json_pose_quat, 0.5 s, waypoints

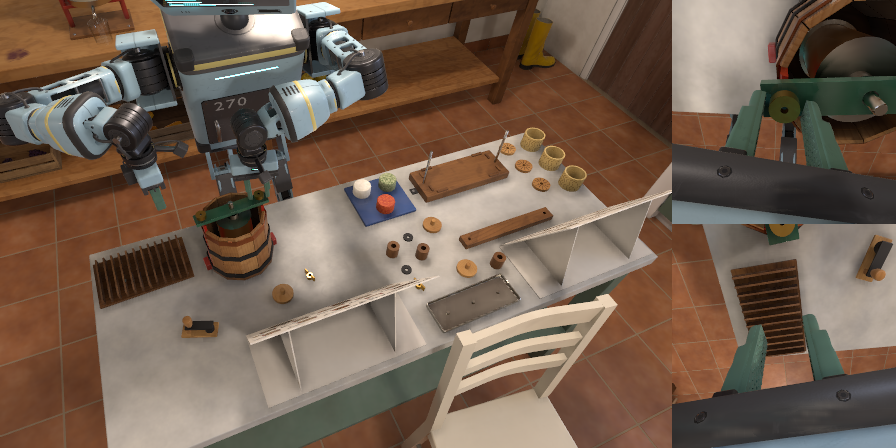R 422 -297 300, 0 0 -100, 99 13 0, 33. L 410 -62 221, 0 0 -100, -16 -99 0, 33. Base. Camera 1227 -202 1094, -58 26 -78, 37 93 3
{"right": {"position": [0.422, -0.297, 0.300], "rotation": [0.001, 0.658, 0.753, 0.001], "gripper": 0.033}, "left": {"position": [0.410, -0.062, 0.221], "rotation": [0.001, -0.997, 0.081, 0.000], "gripper": 0.033}, "base": [0.000, 0.000, 0.000]}

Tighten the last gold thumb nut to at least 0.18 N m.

{"right": {"position": [0.422, -0.297, 0.301], "rotation": [0.001, 0.657, 0.754, 0.002]}, "left": {"position": [0.411, -0.062, 0.221], "rotation": [0.001, -0.927, -0.374, 0.000], "gripper": 0.000}}
